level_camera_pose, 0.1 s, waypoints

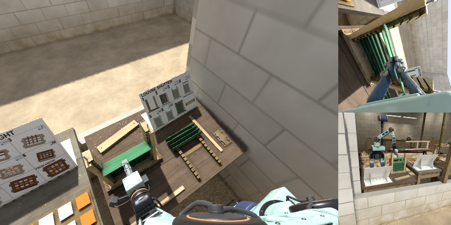R -178 666 218, -48 50 72, -27 -87 42, 4. Base. Camera 948, 1 79 61, 100 -1 0
R455666305452550572473413542004 B500500500

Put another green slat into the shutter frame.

R451671311453551572473414543000
